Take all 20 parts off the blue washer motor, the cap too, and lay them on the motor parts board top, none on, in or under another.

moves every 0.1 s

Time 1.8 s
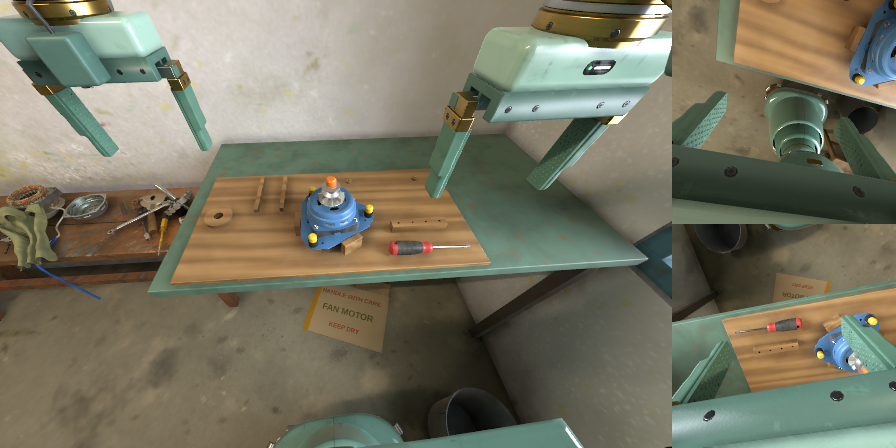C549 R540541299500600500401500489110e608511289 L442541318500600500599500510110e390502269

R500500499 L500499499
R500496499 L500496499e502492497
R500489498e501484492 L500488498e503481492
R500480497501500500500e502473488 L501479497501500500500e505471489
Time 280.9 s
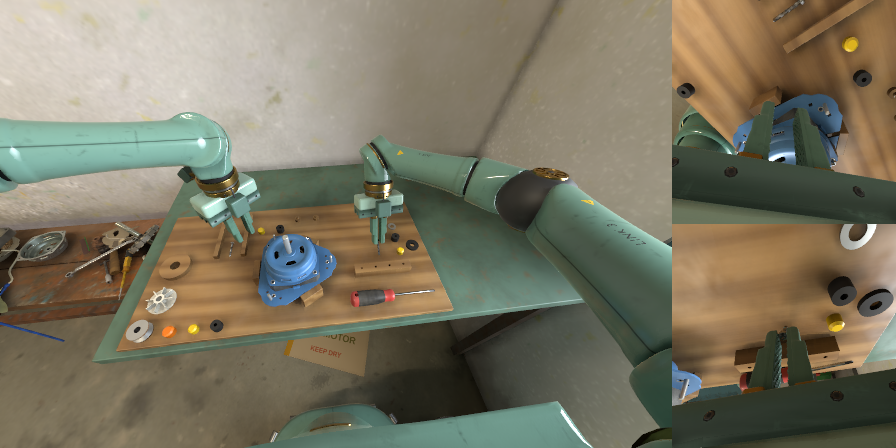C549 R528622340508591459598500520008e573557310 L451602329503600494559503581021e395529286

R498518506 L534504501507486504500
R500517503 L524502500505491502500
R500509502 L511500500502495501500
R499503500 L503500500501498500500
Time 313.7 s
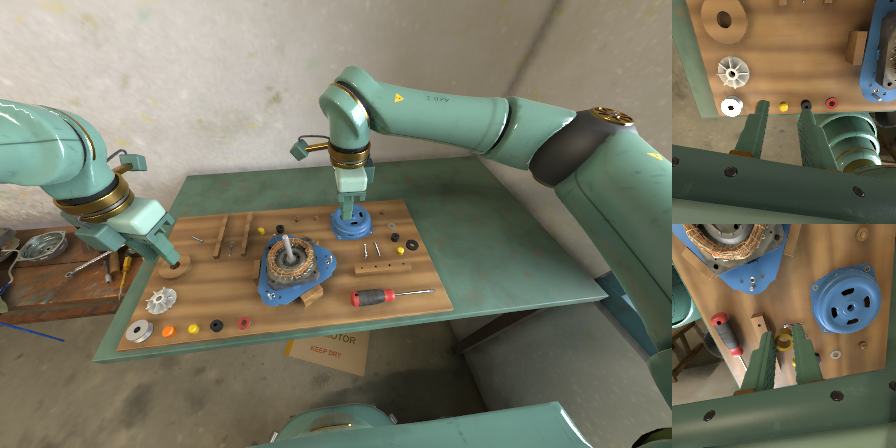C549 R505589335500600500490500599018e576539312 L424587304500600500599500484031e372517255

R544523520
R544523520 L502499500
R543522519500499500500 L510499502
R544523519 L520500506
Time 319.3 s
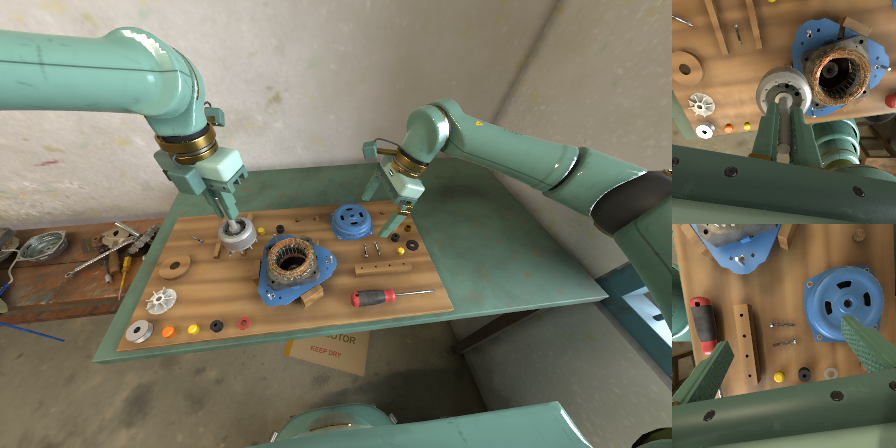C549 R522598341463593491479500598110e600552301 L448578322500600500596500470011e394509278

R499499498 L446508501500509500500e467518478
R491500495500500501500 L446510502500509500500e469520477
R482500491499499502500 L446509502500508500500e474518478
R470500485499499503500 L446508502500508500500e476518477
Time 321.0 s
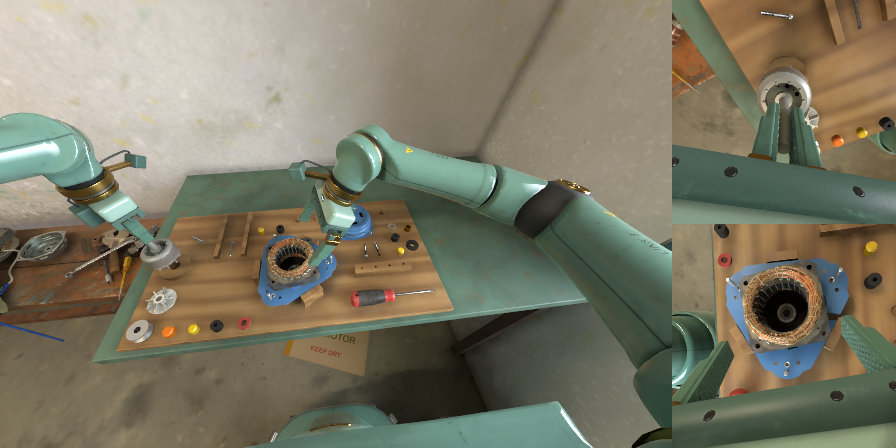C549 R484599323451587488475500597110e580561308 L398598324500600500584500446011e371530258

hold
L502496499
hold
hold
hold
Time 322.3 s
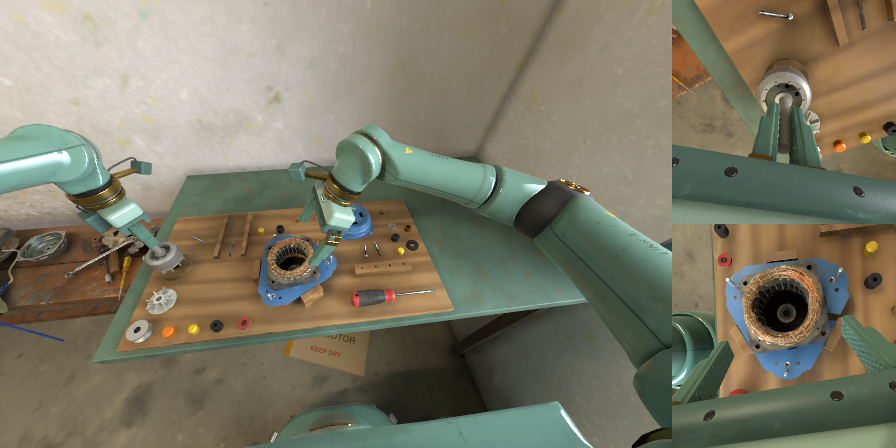C549 R484599323451587488475500597110e579561308 L398602325500600500584500446011e371532259

L501502499
L501503499
L500503499
L500502499
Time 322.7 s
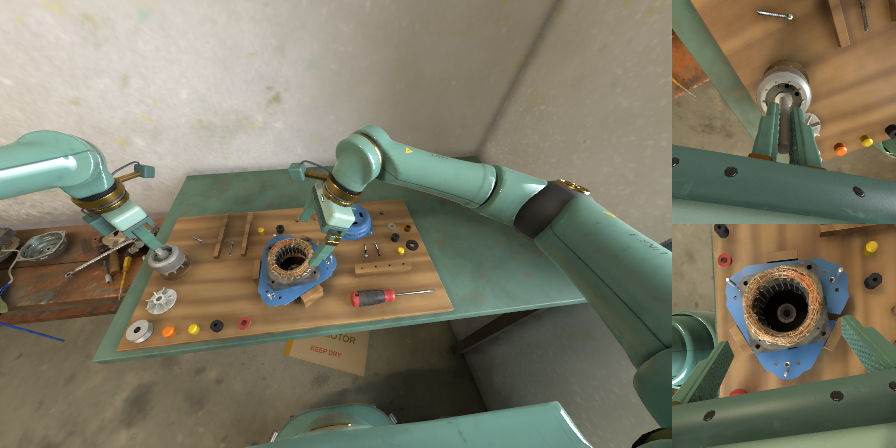C549 R484599323451587488475500597110e579561308 L398604325500600500584500446011e371532259

L500497499
hold
hold
hold
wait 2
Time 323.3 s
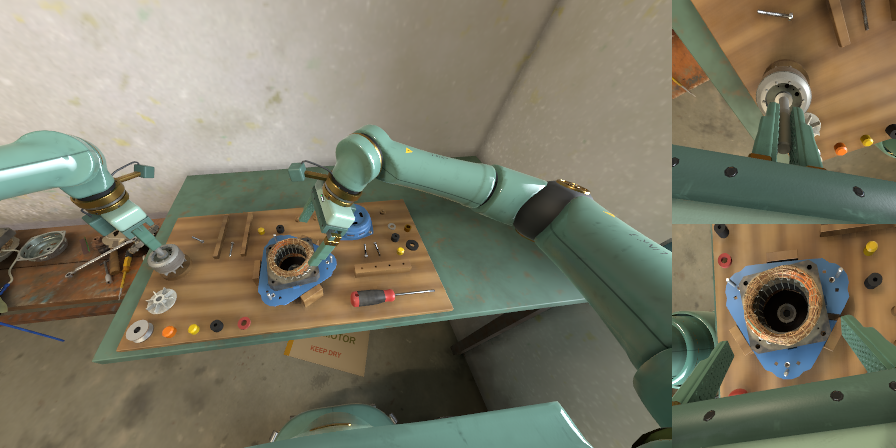C549 R484599323451587488475500597110e579561308 L398604325500600500584500446011e371532259

L501499499500500500515
L501499499500500500513
hold
hold
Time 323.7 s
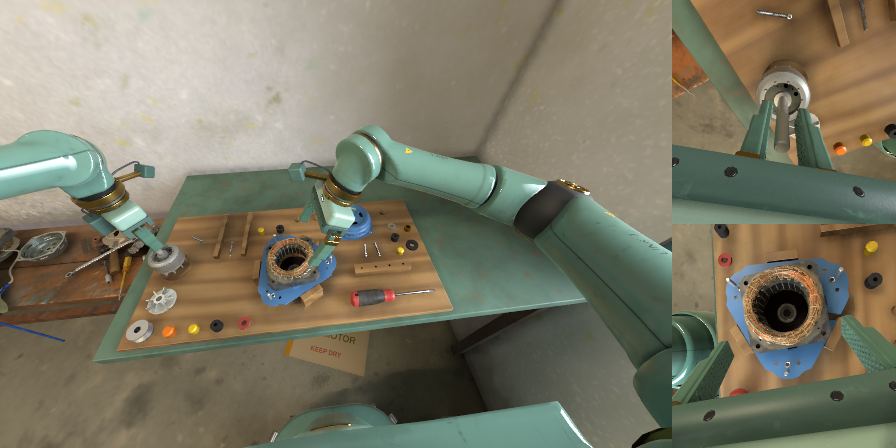C549 R484599323451586488475500597110e579561308 L398604325500600500584500446024e371532259

L499499500
L500490499
L501479499
L501467499
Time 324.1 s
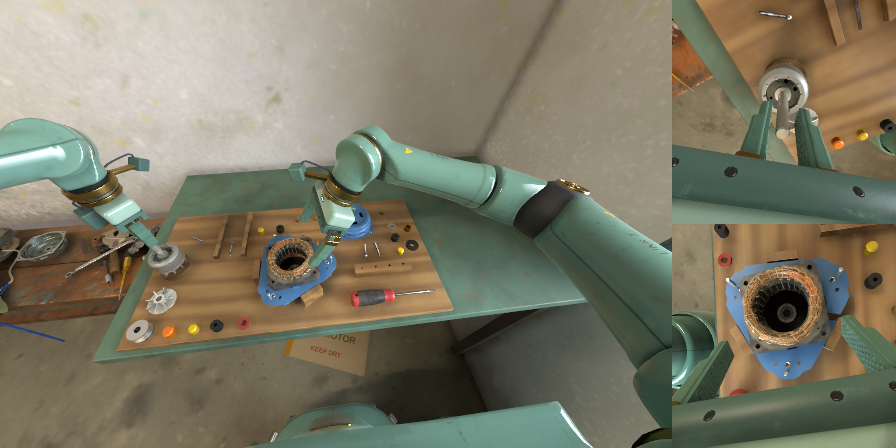C549 R484599323451586488475500597110e579561308 L398598325500600500584500446024e371531258

L501460500500500500540
L507467499501502499540
L516480498501505498540
L530495497502510497540
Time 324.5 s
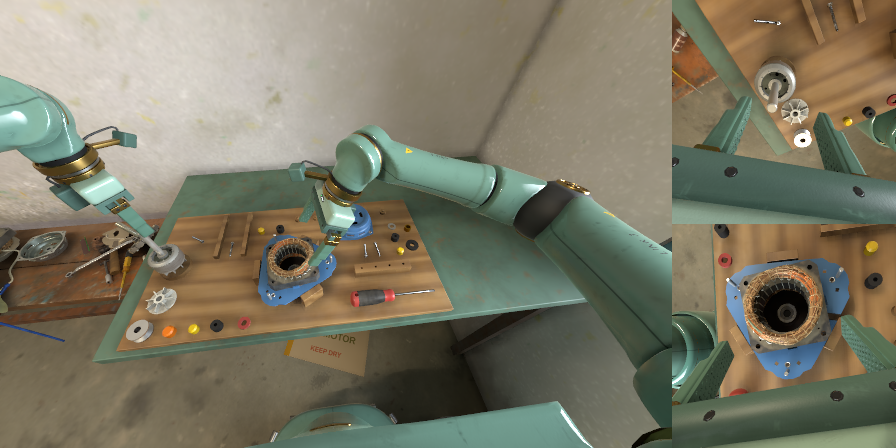C549 R484599323451586488475500597110e579561308 L401587324502600501582499443064e371526257

L542505496504514495540
L550510495505517494517
L553511494505518493500e506504512
L556511494505518492500
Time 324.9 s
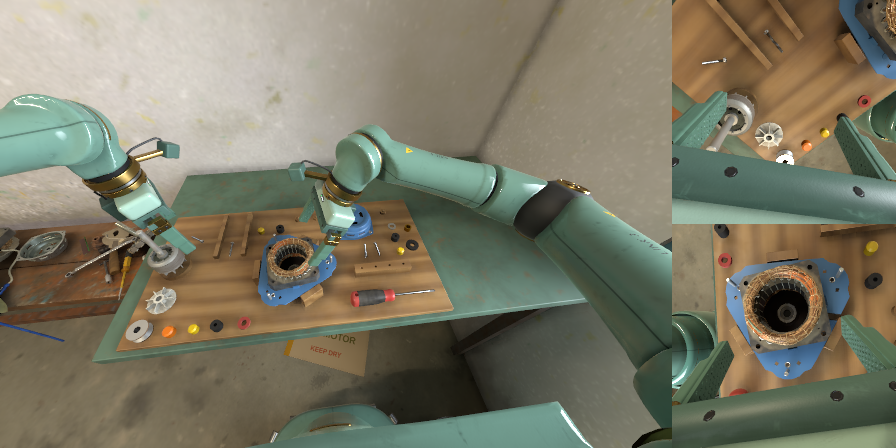C549 R484599323451587488475500597110e579561308 L424591322512599506564497423110e372528261

L555511494505518492500
L555510493505518493500
L556510493505518493500
L555511494505518492500
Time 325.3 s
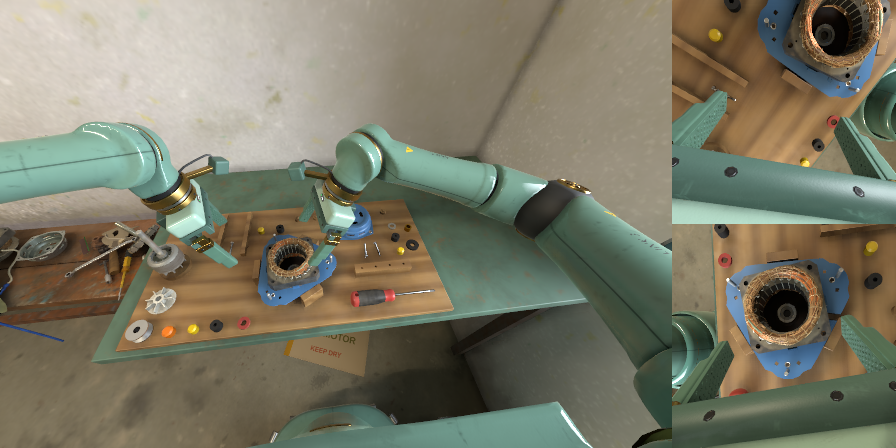C549 R484598323451587488475500597110e579561308 L445595319522597508545498411110e377531269

L552511494505517492500
L543508495505514494500
L530505496503510496500
L517502497502505497500
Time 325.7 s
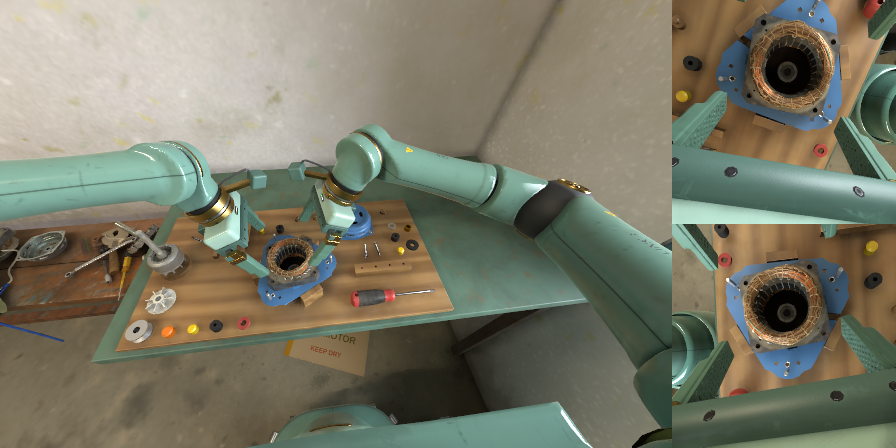C549 R484599323451587488475500597110e579561308 L463598317532594508524500403110e383535276

hold
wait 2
L500500500
hold
L499500500
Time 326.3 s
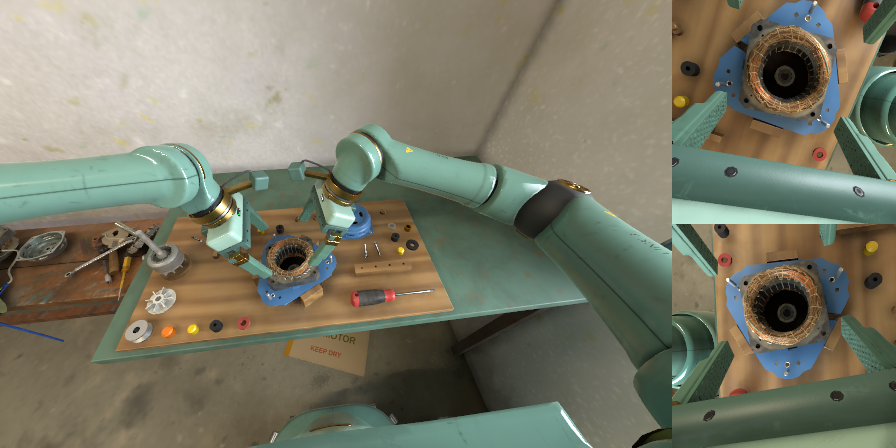C549 R484599323451586488475500597110e579561308 L464599317533594509524500403110e383536276

L499501500
hold
hold
hold
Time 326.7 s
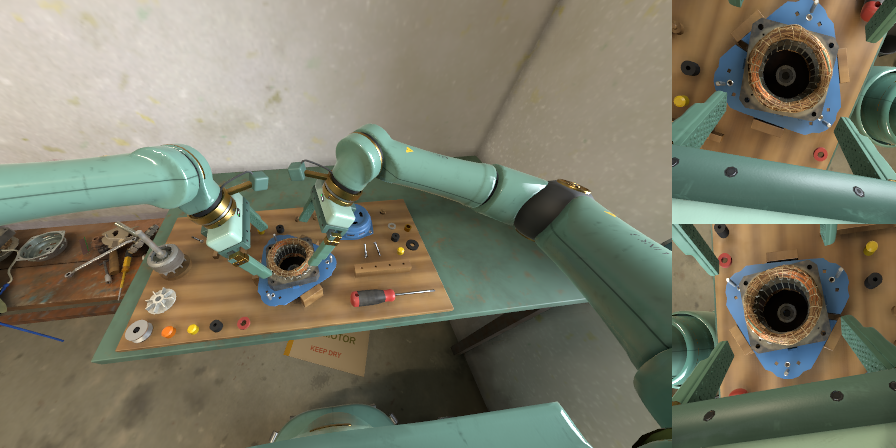C549 R484599323451586488475500597110e579561308 L464599317533594509524500403110e383536276

R497508499 L504507501
R494517498 L507516502
R493524497 L509523502e510509509
R493525498 L507525502500499500500
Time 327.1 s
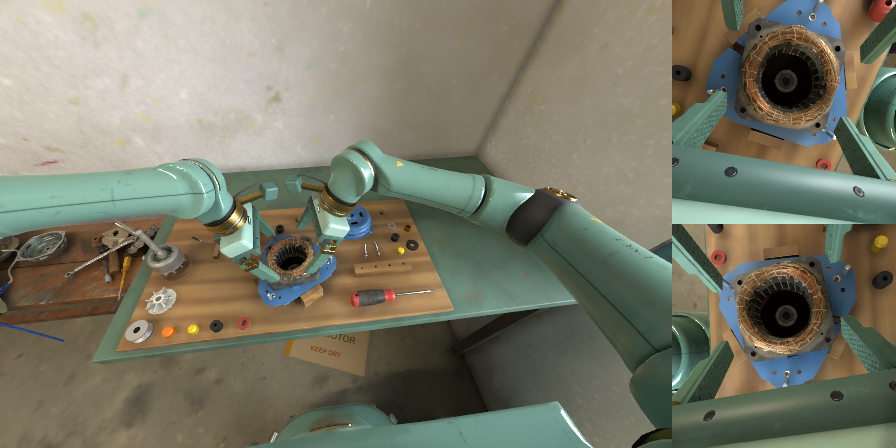C549 R482607323452587487475500597110e578564307 L467607318533594508524500403110e385539279

R496521498 L505520501
R498514498 L502514500
R499506499 L501506500
hold
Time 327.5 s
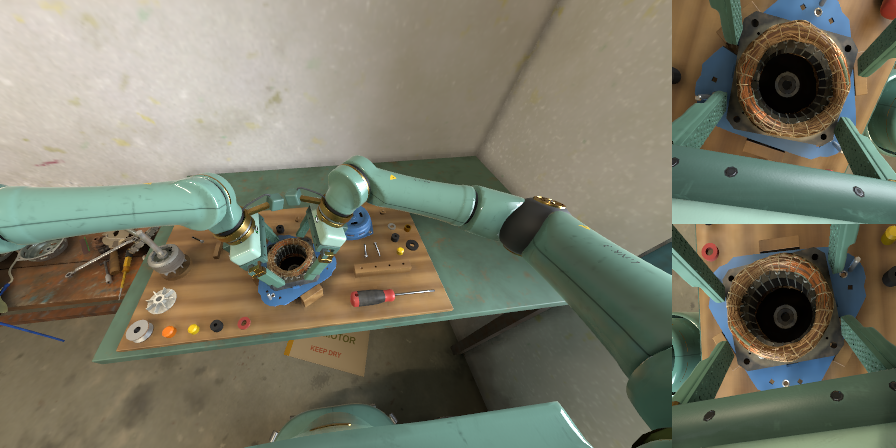C549 R481612322451587487475500597110e576568306 L468612318533594509525500403110e387543280

R500500500
R500500500500500500460 L500499499500500500460
R500500499500500500460 L500500499500500500460
R500499499500500500460 L500500500500500500460
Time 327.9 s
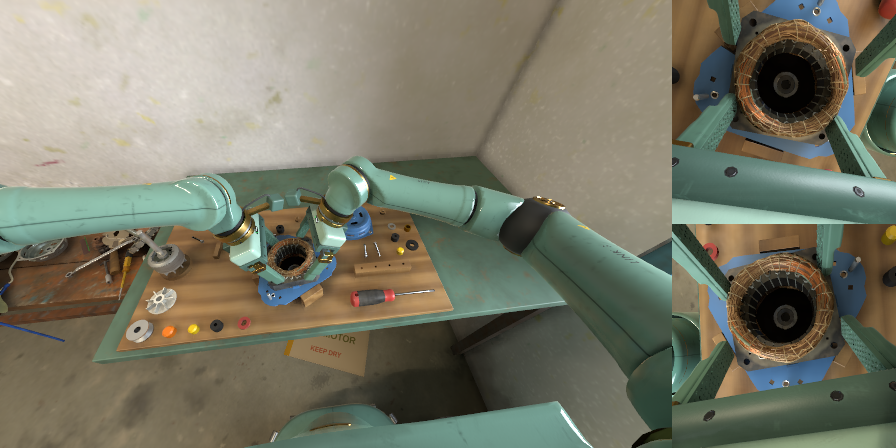C549 R481612322451587488475500597110e576568306 L468612318533594508525500403091e387543280

L500500501501500500490
L500500501501500500490
L500500501500500500490
R500500500500500500460
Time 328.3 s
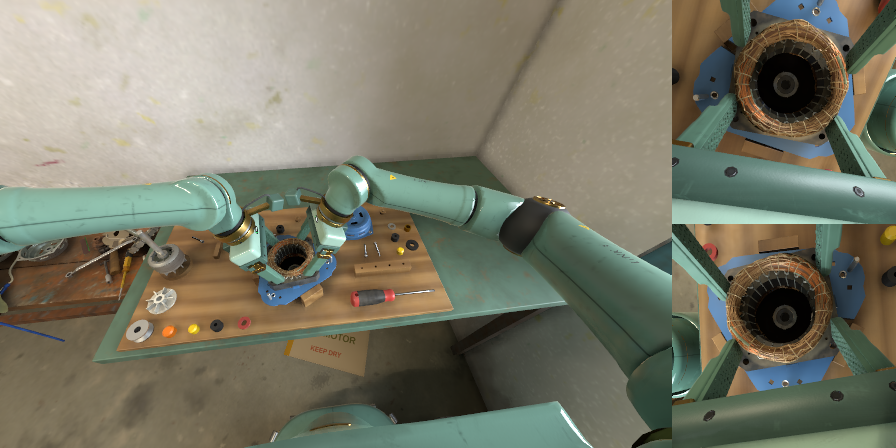C549 R481612323451587488475500597091e576568306 L468612318533594508525500403091e387543280

R500500499500500500490
R500500499500500500490
R500500499500500500490
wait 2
R500493499 L500493501
R500485499 L500485501
R500474499 L500474501501499500500
R501468498 L501468500
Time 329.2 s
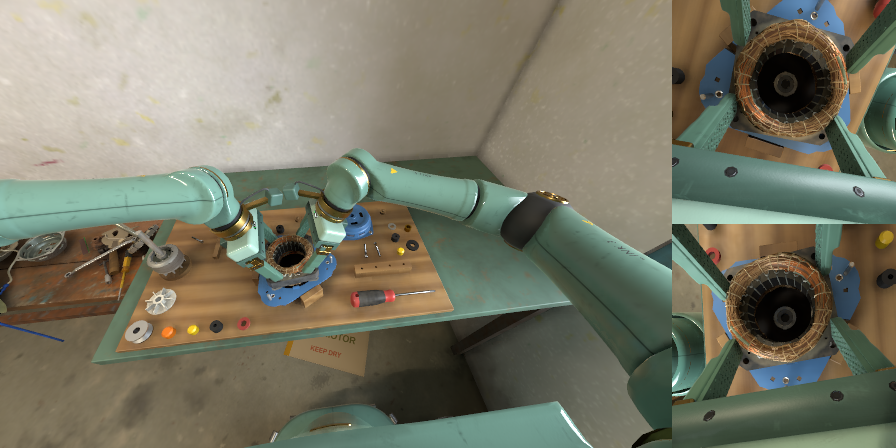C549 R481607322452587488476500597090e576565307 L467607318533594508524499403091e387540279

R501465498 L500467500
R499468498 L499469500
R493475497 L493475499
R487483495 L487482497
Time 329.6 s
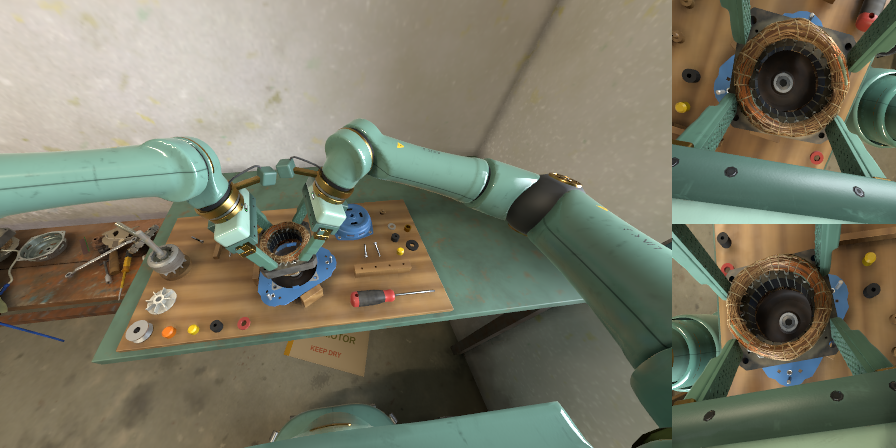C549 R480595322452587488476500597090e575558309 L466596317532594508525500403090e385534278

R477490493 L478489495
R469495491 L470493493
R463497490 L463496491
R460498489 L461497490
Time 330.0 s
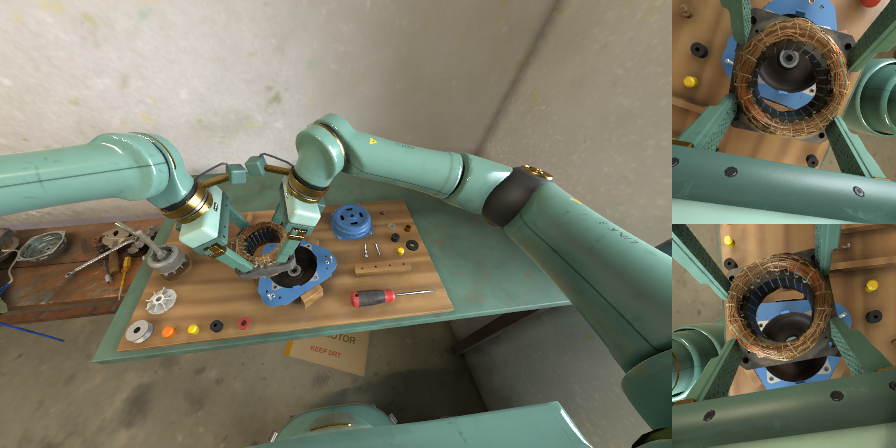C549 R470594320452587488476500597090e564557311 L456594315533594508524500403090e377534269

R458500488 L459499490
R457501489e459506496 L459500490
R458504489e460507493 L460503490
R461507489e463505492 L462506490
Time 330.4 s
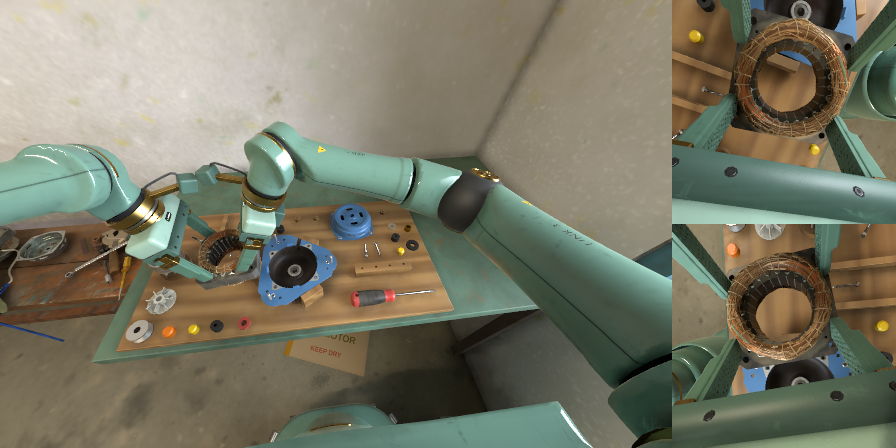C549 R450596315453587488475500597090e547558310 L436596311533594508525500403090e368537254

R467509491e469505492 L468509491
R474513492e476508492 L475512493
R483519495e484511492 L485518496
R490523497e491514492 L492520497
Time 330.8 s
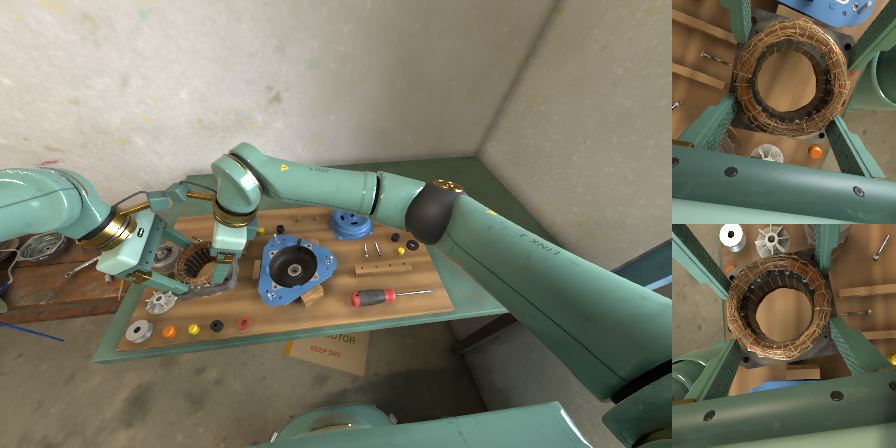C549 R439602313452587488475500597090e536561306 L425603309532594509525500403090e365540245

R495524498e496515493 L497521498
R498523498e499514495 L500520499500500499500
R500518499e500511496 L502515499
R500511499e500508497 L502508500
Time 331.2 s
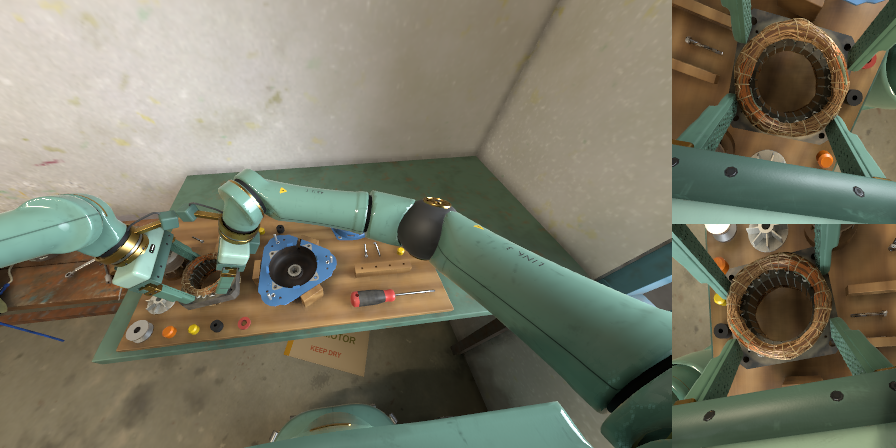C549 R437613312452587488475500597090e535567304 L424613308532594508525500403090e365543246

R500506499e500505498 L502504499
R500505499e500504498 L502503499
R500502499500500501500e501503499
Re501502500 L502498499
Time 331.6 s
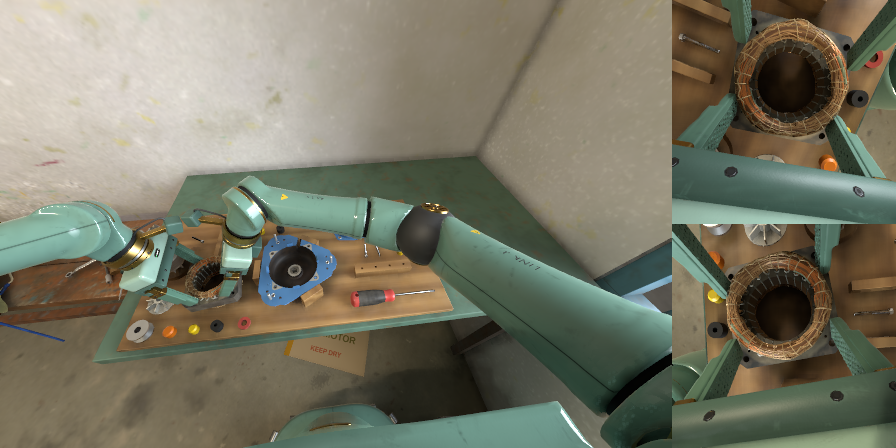C549 R437616313452587488475500597090e535568303 L423616308532594508525500403090e365544246

hold
hold
R500502499500500501520 L503500499500500499520
hold
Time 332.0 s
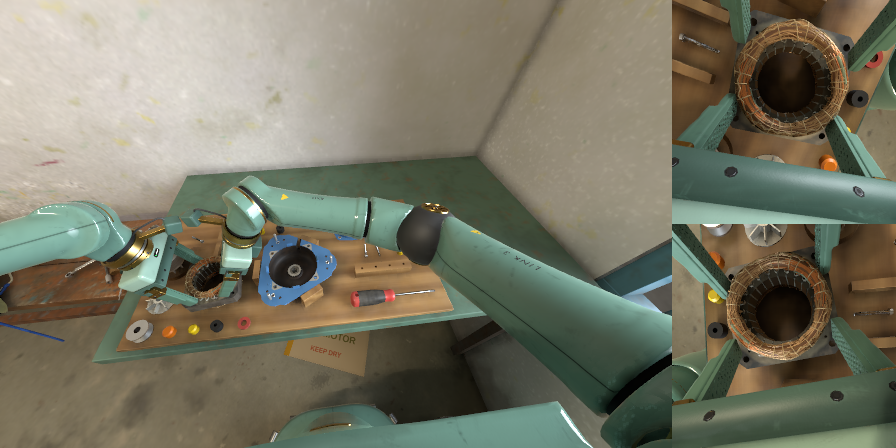C549 R437615312452587488475500597091e535569303 L423616308532594509525500403090e365544246

hold
hold
R501499500 L502500499
hold
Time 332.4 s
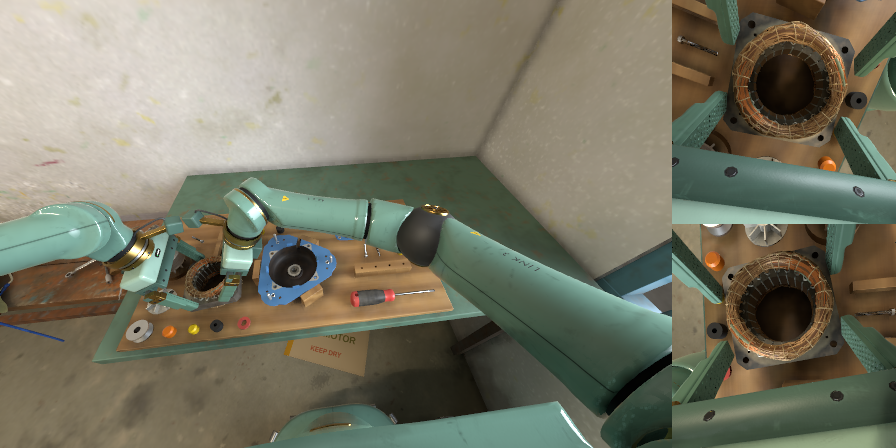C549 R437616312451586487475500597110e535569303 L424616308533594508525500403110e365544247

R500498499 L499497500
R502491500 L498488499
R505481501 L495476498
R510471501 L493461497
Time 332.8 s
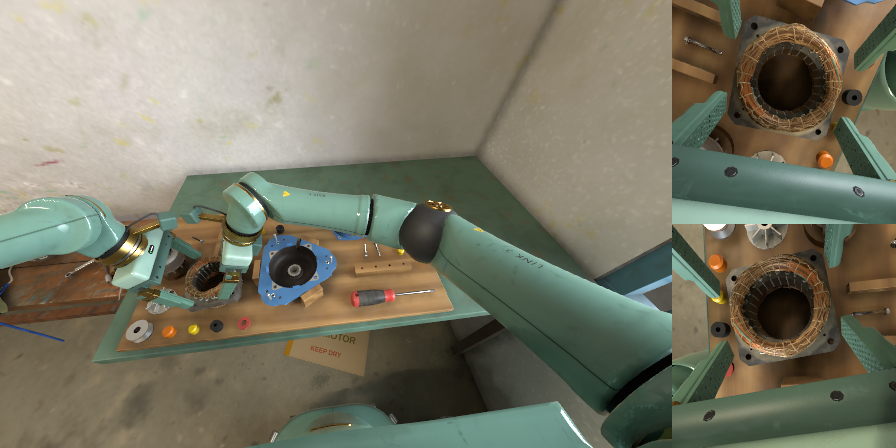C549 R438612313451586487475500597110e536567304 L423611308533594509525500403110e365542245

R516465501 L492449497
R526468501500500499500 L492445497
R535473500 L494446497e498484492
R541475500 L496456497e499486495
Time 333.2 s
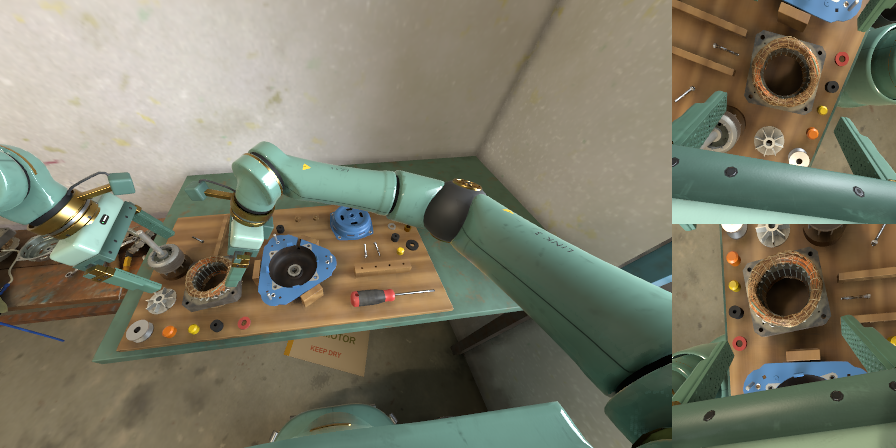C549 R446600313451587488475500597110e546561309 L419592307533594509525500403110e363536240

R544475500 L498468498
R544476500 L499484499
R544476499 L500494500
R543477499
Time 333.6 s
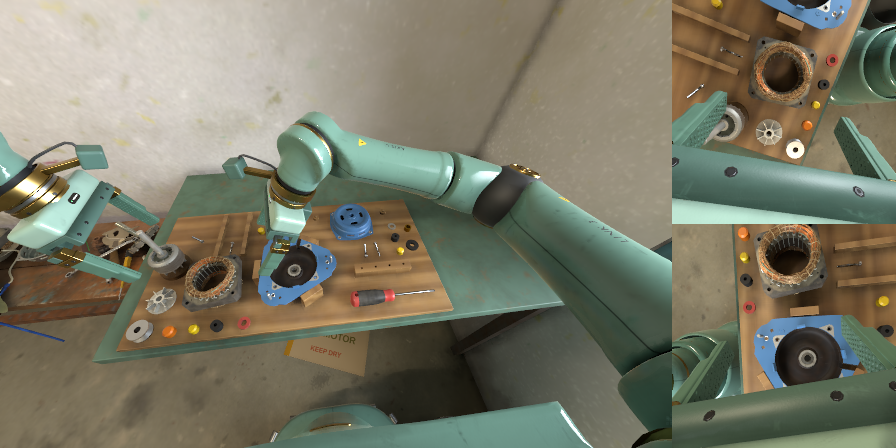C549 R466589313451586488476500597110e564556311 L418581307533594509525500403110e363534239

R540478499
R532482499
R522488500
R511494500
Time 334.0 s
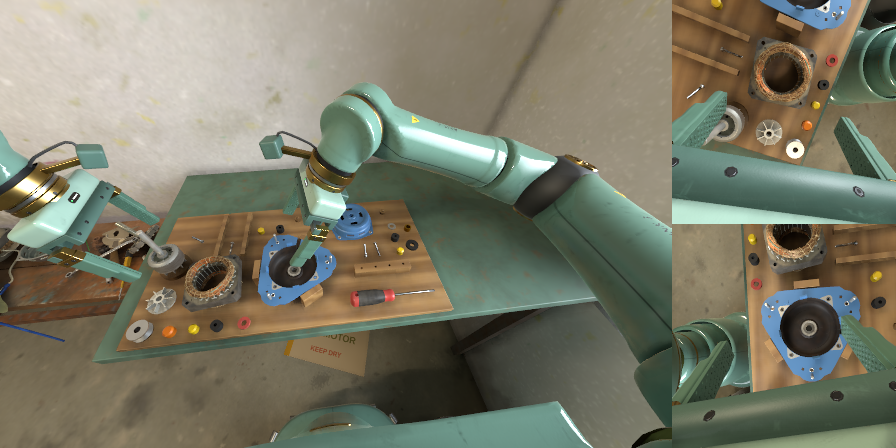C549 R479581313451586488476500597110e576552311 L418581307533594508525500403110e363534239

hold
hold
hold
R500500500501500500500
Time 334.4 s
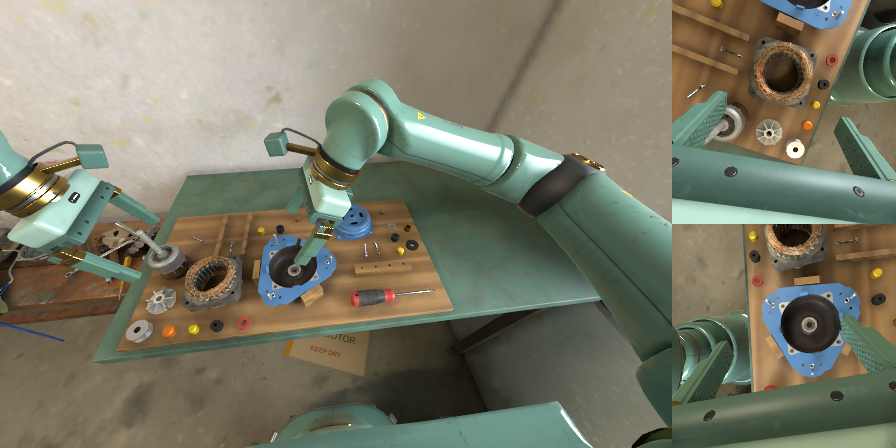C549 R481581313451586487475500597110e577552310 L418581307533594508525500403110e363534239

hold
L500499499
R501499499
hold
hold
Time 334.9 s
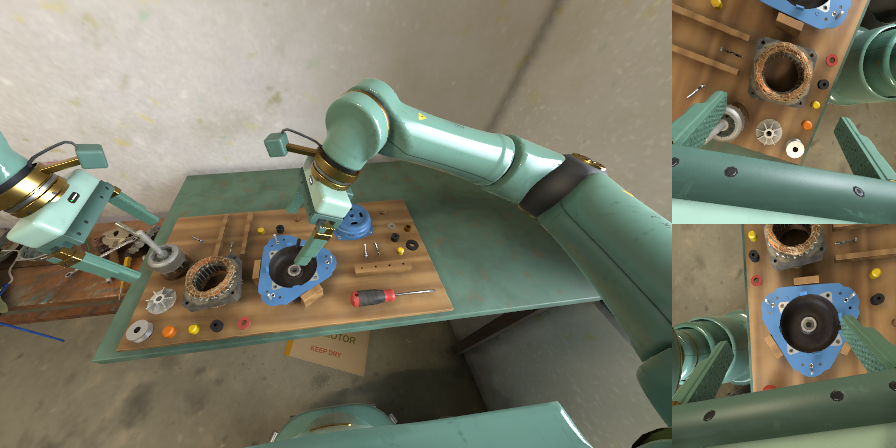C549 R481581313451587488475500597110e577552310 L418581307533594508525500403110e363534239

hold
hold
hold
hold
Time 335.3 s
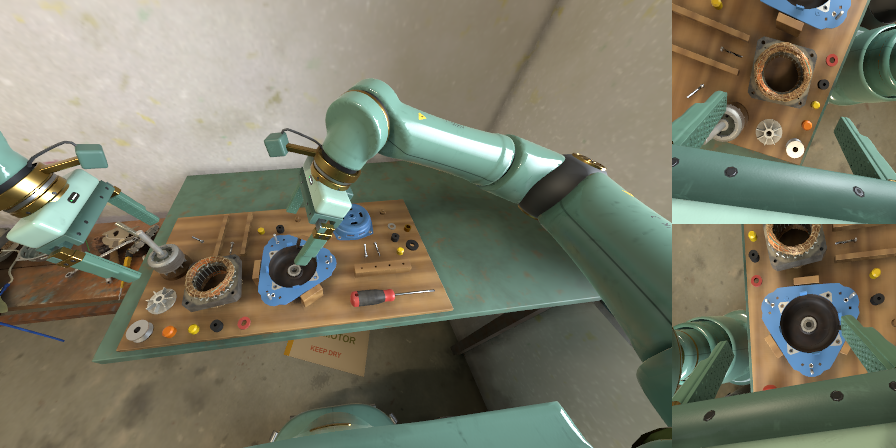C549 R481581313451587488475500597110e577552310 L418581307533594508525500403110e363534239

hold
hold
hold
hold
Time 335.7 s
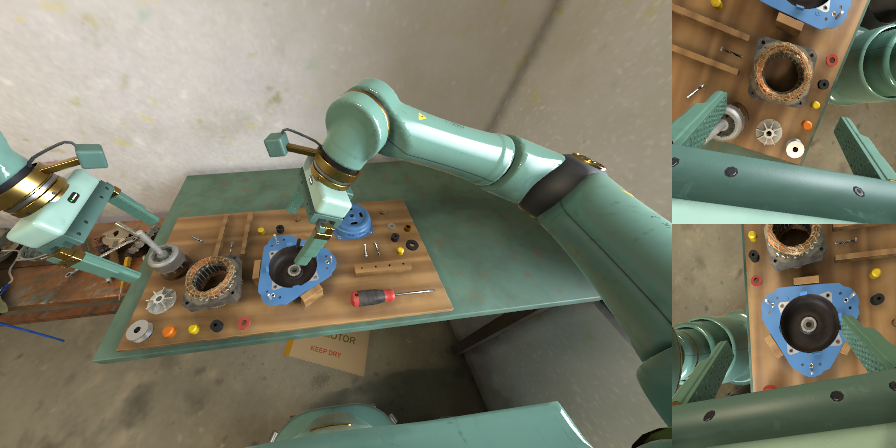C549 R481581313451587488475500597110e577552310 L418581307533594508525500403110e363534239

done
